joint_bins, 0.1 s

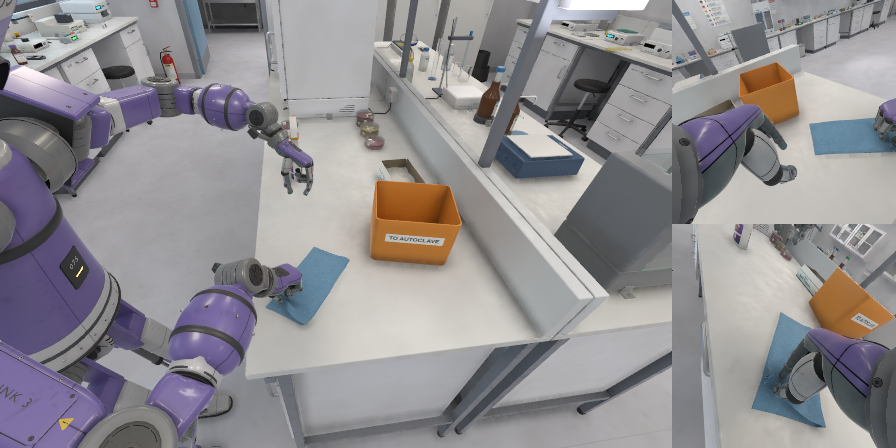R joints 70 31 -87 107 -143 54 -140, 416 28 17, 1 1 -100, 71 71 1, 0, tips 16 35 123, 16 57 124, 6 44 74, -10 40 66. L joints 72 75 -67 101 96 -46 10, 470 290 152, -9 -33 -94, -97 26 0, 16, tips 15 -25 124, 15 -69 125, 6 -43 75, -10 -40 67. Torso joints 523. Camera 474 -427 673, 11 73 -68, 99 -13 2

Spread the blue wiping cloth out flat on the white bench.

128 127 128 127 128 128 128 0 128 126 129 128 130 129 128 128 128 128 128 128 128 128 128 128 128 128 128 44 128 128 128 128 128 128 128 128 128 128 128 128 128
